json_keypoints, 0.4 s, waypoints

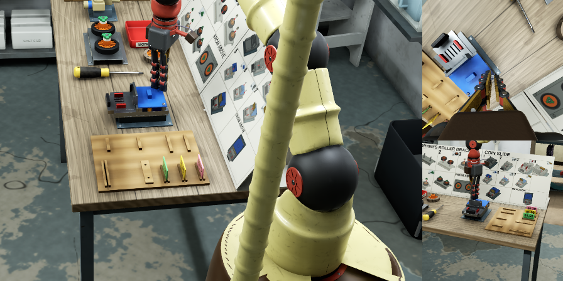R 752 -108 79, 0 1 -100, 57 -82 0, 7. Base. Camera -655 734 1113, 65 -48 -60, -53 -84 10
{"arm": {"points": [752.1, -108.9, 199.5, 744.3, -97.2, 79.5, 759.9, -119.5, 79.4]}, "base": [0.0, 0.0, 0.000]}

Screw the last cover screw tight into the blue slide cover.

{"arm": {"points": [752.4, -108.7, 199.4, 749.6, -98.1, 79.5, 755.5, -117.7, 79.3]}}
